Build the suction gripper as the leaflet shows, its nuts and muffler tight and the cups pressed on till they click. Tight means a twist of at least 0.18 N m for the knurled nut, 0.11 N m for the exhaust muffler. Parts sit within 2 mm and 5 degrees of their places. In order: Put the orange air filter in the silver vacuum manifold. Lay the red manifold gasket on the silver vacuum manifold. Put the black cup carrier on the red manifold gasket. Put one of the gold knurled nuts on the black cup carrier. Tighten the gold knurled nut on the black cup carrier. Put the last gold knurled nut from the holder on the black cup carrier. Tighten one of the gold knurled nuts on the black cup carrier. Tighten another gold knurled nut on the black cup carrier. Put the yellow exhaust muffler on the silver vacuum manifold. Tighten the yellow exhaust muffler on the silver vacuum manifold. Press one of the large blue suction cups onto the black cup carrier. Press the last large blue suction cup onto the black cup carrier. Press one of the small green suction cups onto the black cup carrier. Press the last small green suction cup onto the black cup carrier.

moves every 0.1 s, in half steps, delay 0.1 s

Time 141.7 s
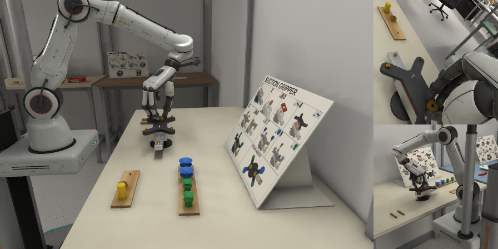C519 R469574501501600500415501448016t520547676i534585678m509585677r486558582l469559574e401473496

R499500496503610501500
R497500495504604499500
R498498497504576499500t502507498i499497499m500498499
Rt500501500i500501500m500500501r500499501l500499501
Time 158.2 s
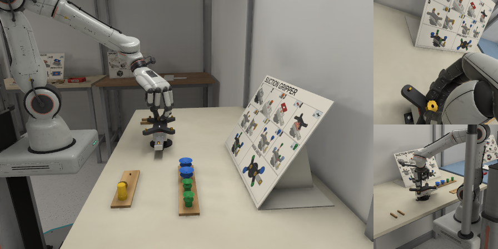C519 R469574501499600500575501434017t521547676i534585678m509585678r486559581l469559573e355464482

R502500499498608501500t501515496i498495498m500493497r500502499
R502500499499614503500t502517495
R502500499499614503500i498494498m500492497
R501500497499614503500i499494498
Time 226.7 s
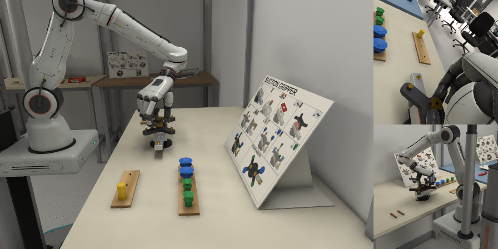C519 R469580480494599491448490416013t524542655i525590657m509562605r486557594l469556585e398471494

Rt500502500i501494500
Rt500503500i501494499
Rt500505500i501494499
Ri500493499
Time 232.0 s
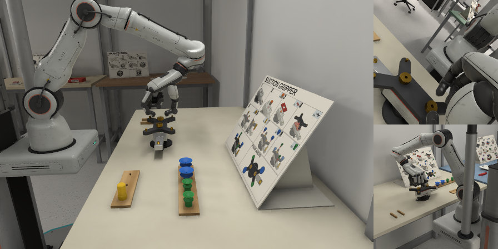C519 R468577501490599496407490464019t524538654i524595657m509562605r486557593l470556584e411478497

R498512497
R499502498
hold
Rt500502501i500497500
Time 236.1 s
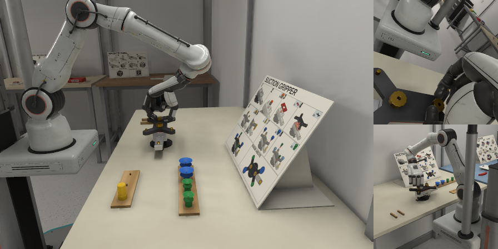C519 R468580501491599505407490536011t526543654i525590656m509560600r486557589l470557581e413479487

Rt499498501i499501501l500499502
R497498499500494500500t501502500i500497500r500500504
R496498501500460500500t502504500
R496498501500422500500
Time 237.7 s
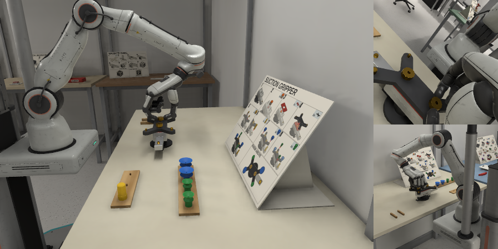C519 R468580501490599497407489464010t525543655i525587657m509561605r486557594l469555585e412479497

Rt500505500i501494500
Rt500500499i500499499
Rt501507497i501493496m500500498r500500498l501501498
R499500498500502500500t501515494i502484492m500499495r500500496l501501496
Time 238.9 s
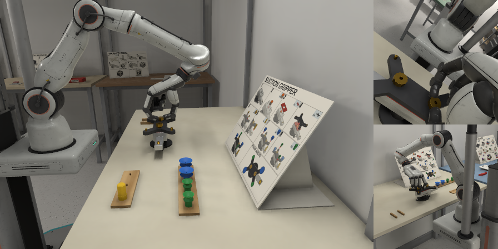C519 R468580502489599500401489495003t521547654i537581657m509562594r486558584l470558576e414480493

R499496496502526499500
R499498496500526500500t510519491i494480488m500501497r499501497l500501497
R499498498500528500500t511519491m500502498r500502498l500501498
R500498500502526499500
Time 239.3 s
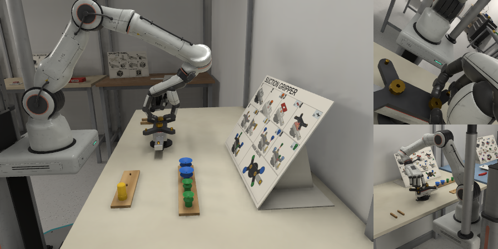C519 R468580501489599501402489516006t520546654i527584658m509562590r486559580l469559573e414480490

R500498500502516499500t510521491i504480489r500502499
hold
hold
R500498500
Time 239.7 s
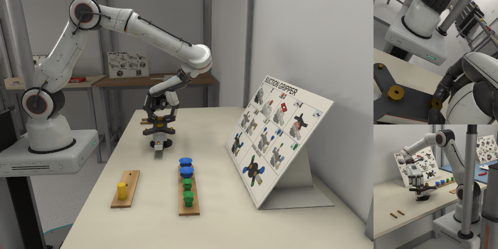C519 R468580501490599503404490525007t522545654i526584658m509564589r486560579l469560572e414479489

Rt507516494i502484492
Rt502505498i500494497
Rt500499500i499500500
Rt500499500i500501500
Rt500498500i500501500
Rt501498500i501501500
Rt501494500i500506499m500499502r500499502l500499502
Rt501492501i499510498m500499508r500496504
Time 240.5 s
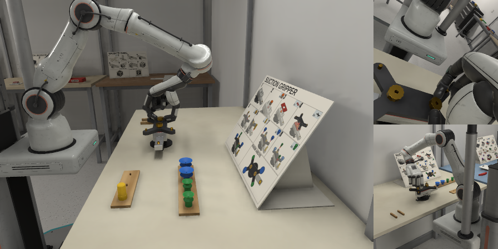C519 R468580501490599503404490525012t522542654i526587659m509564589r486560579l469560572e414479489

Rt501495500i498509497m500499508r500497509l501497507
Rt501499500i498504499m500500509l501499506
R497498499500494500500t501502500i499499500m500500508r500499508l501499507
R497498499500466500500m500500507r500500506l501499506
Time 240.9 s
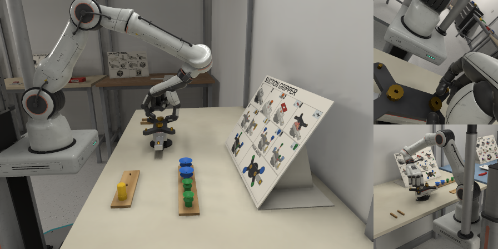C519 R469580501490599503404490525022t523536655i524597656m509562598r486557587l469557578e414479489

R496498501500434500500
R494498502500420500500l501499503
R494500499498424501500l501499501
R496502498498452501500
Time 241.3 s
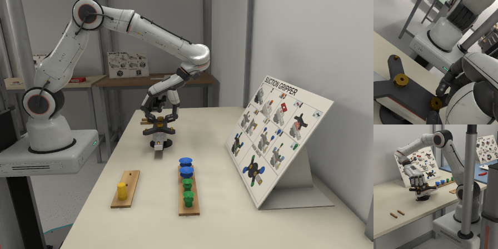C519 R468579501490600499403490477019t524538655i524595657m509562605r486557593l469556584e412479496

R497502499t500502500i500497500
Rt500504500i500495500
Ri500495500
Rt500503500i500494500
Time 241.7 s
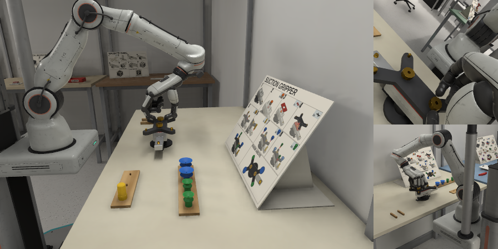C519 R468580501490599497407490464017t524540655i524593657m509562605r486557593l469555585e412479497

Ri501494499
Rt500502500i501494499
Rt500502500i500494499m499500501
Rt500503500i500494500
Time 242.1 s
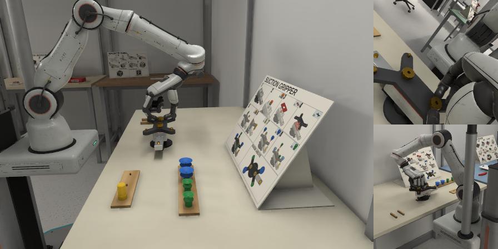C519 R468580501490599497407489464011t524543655i525587657m509562605r486557593l469555585e412479497

Rt500504500
Rt500505500i501494499
Rt501504498i501494497m500499499
Rt501512495i502487493m500499495r499501497l501501497
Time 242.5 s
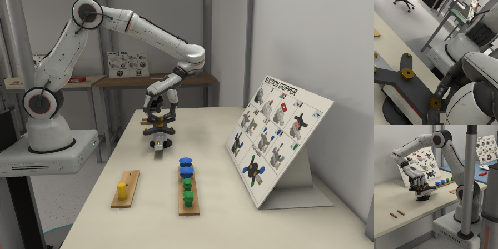C519 R468580501490599497407489464009t524544655i525585658m509563606r486557593l469555585e412479497

R499502498500502500500t502519492i503481490r500500496l501501496
R499498498500512500500t503519492i504482490m500500495r500500496
R502496499500522500500i504482490m500500495r500500496l501501496
R502496499500526500500r500500496
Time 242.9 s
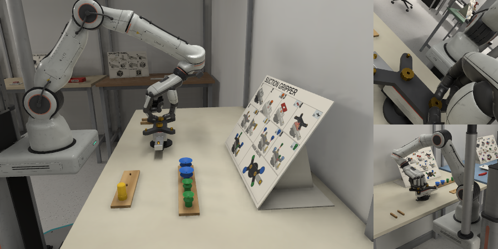C519 R468580501490599497406489468004t523547654i526582656m509562601r486557590l470556581e412479497

R501496497500526500500i499481489m500500496r500501496l501501497
R499496496502526499500m500500496r500501496l500501497
R499496496502528499500
R501496494502528499500t506518492m500500496r499501496l500501497
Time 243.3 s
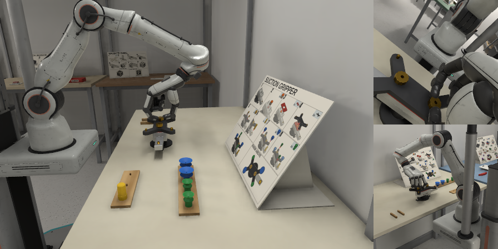C519 R468580502489599499401489488003t522547654i535581657m509562596r486558585l470557577e414480495

R501496494502526499500m500500496r499501496l500501497
R499496496502526499500
R499496496500528500500t510519492i493481488m500501497r500502498l500501498
R499496496500528500500
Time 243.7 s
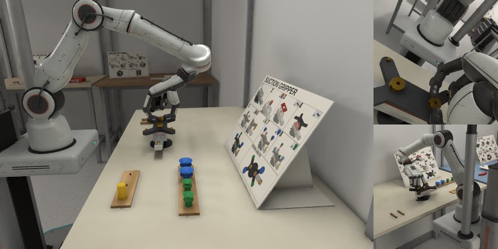C519 R468580502490599501401490508003t519547654i537581657m509562591r486559581l469559573e414480492

R499496496502526499500
R498496504503516501500t509520491m500501500r499502499
R498496508502506499500
R500496510502502499500t503517492m500501500
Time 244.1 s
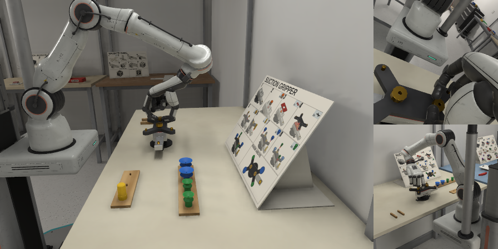C519 R468580500490599503404489525003t528548654i530582657m509563589r486560580l469560572e414480489

R500496510
Rt500512495i499484491
Rt497501500i500496498
Rt496495502i501502501
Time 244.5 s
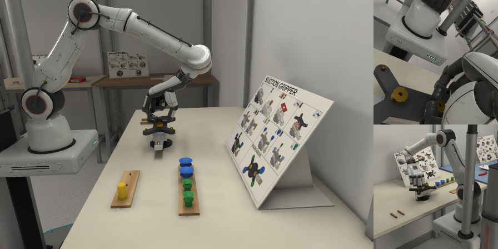C519 R468580499490599504404490526000t533552652i529580656m509564589r485561579l469560572e413479488

Rt496495501i502503501
Rt496495501
Rt497497500i500501499
Rt497494502i499505499m500499503r500499502l500499502
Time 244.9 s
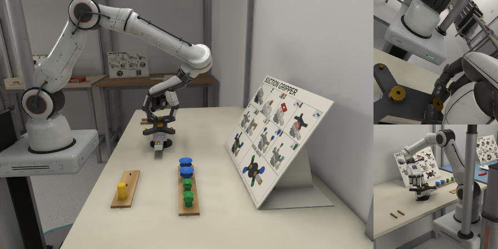C519 R468580501490599504404490526008t530546654i530586658m509564589r485561579l469560572e414479489

Rt495490501i497511498m500499508l500500504
Rt494488501i496512498m500499508r500497508l500498505
Rt496494500i496506499m500500509r500498508l502497508
Rt498500500i497500500m500500508r500499508l502497507
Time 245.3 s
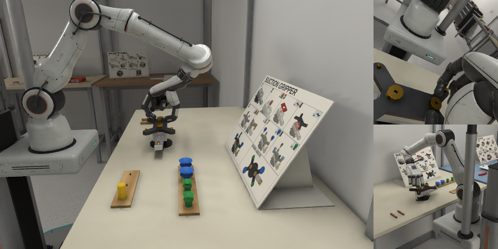C519 R468580502490599503404489526022t525536655i527596656m509563596r486559583l468559576e414479489

Rt500504499m500499507r500499507l502499505
R497498499500494500500i499498500l501499503
R497498499500464500500
R496500501500434500500t500501500m500500501
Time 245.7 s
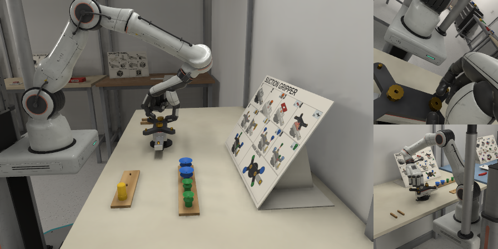C519 R468579501490599503403489524020t524537654i524596656m509562605r486557593l469556583e414479489

R494500502499420498500
R496500501497424499500
R497500499498452501500
R499500498498484501500t500502500i500497500
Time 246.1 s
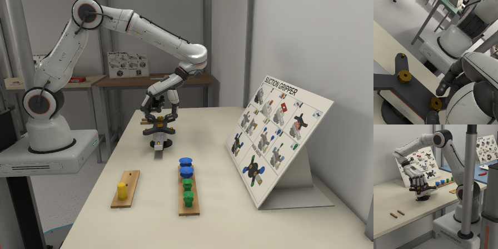C519 R468580501491600498405490471019t524538654i524595656m509562605r486557594l469555584e412479496

Rt500504500i500495500
hold
Ri501495500
Rt501502500i501494499
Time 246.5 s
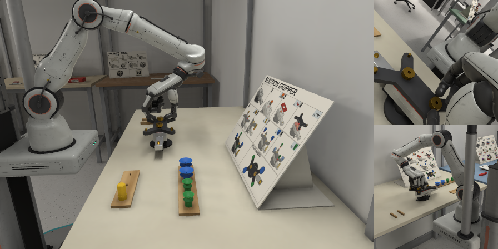C519 R468580501490599497407490464014t524541654i524592657m509561605r486557594l469555584e412479497

Rt500502500
Rt500502500i500494499
Rt500503500i500495500
Rt500504500i500495500
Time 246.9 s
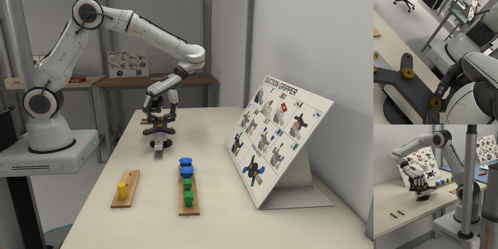C519 R468580501490599497407490464009t524543654i525586657m509562605r486557594l469555584e412479497

R499500498t501503499i501496498
Rt501511496i502489495m500500496r500501497l501501497
Rt502518492i503483490m500499495r500500496l501501496
R499498498500502500500t502518492i503482490r500500496
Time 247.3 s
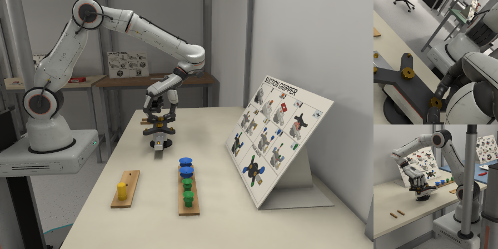C519 R468580501490599497407490464005t524547654i525584656m509562602r486557591l470556582e412479497

R499498498500512500500m500500495r500500496l501501496
R499496498500522500500m500500495r500500496
R500496500500526500500r500501496l501501497
R498496501500528500500m500500496r500501496l500501497
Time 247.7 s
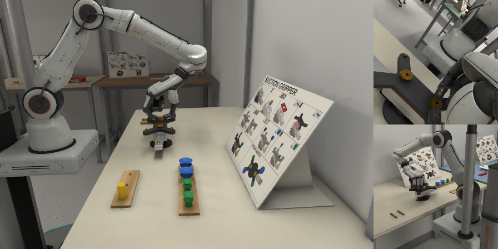C519 R468580501490599498404490475005t522546654i525584656m509561597r486557587l470557578e413479496

R498496501500528500500t505518492m500500496r500501496l500501497
R501496497500528500500
R501496497502528499500m500501496r500501496l500501497
R499498496502528499500
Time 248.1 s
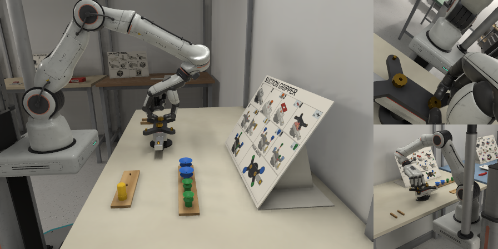C519 R468580502489599499401489495006t521546654i525584656m509561593r486558583l470558575e414480494

R501496494502528499500
R501496494501528502500t508519492m500502498r499502499l500501499
R501496497500528500500
R501498497502526499500
